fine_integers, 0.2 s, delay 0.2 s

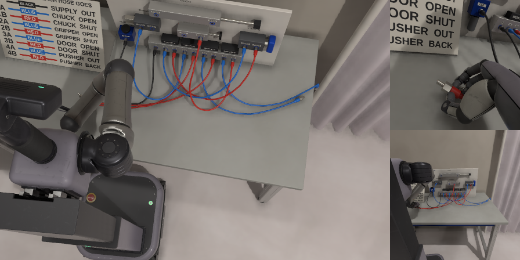R 376 82 802, 38 41 -83, 76 -65 2, 2, tips 15 27 90, 16 47 91, 6 36 54, -8 34 48. Base. Camera -178 -425 2281, 30 4 -95, 9 -100 -2
37588,8156,80184,-25531,-11816,-7846,170,1453,2733,9027,1553,4685,9121,558,3642,5368,-817,3437,4819,0,0,0

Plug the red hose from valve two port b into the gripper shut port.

38114,2600,85668,-25199,-9834,-8637,0,1653,4232,8314,1851,3327,8295,558,3719,5302,-816,3515,4696,10,1,1
